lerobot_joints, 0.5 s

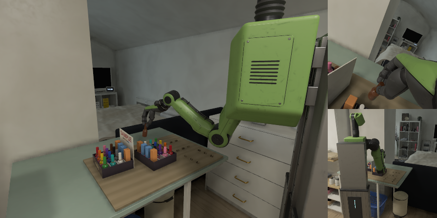R joints 16 9 113 -77 26, 585 -209 1015, 29 12 -95, 90 -36 23, 6, tips 16 36 124, 23 57 125, 7 58 125, -10 42 56. Torso joints 794. Base. Camera 41 557 1310, 48 -85 -22, -87 -49 0
{"j1.pos": 15.6, "j2.pos": 8.7, "j3.pos": 112.7, "j4.pos": -77.3, "j5.pos": 26.1, "grip.pos": 7, "thumb_x.pos": 15.6, "thumb_y.pos": 36.2, "thumb_z.pos": 123.7, "index_x.pos": 23.4, "index_y.pos": 57.3, "index_z.pos": 124.7, "middle_x.pos": 6.5, "middle_y.pos": 57.9, "middle_z.pos": 125.4, "ring_x.pos": -9.8, "ring_y.pos": 41.7, "ring_z.pos": 56.4, "t1.pos": 793.8, "forward.pos": 0.0, "left.pos": 0.0, "turn_left.pos": 0.0}

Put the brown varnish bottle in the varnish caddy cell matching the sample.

{"j1.pos": 2.6, "j2.pos": 1.3, "j3.pos": 131.0, "j4.pos": -86.7, "j5.pos": 20.0, "grip.pos": 0, "thumb_x.pos": 15.5, "thumb_y.pos": 45.0, "thumb_z.pos": 121.0, "index_x.pos": 22.5, "index_y.pos": 53.5, "index_z.pos": 123.1, "middle_x.pos": 5.9, "middle_y.pos": 52.3, "middle_z.pos": 122.8, "ring_x.pos": -9.8, "ring_y.pos": 42.9, "ring_z.pos": 55.9, "t1.pos": 793.8, "forward.pos": 0.0, "left.pos": 0.0, "turn_left.pos": 0.0}
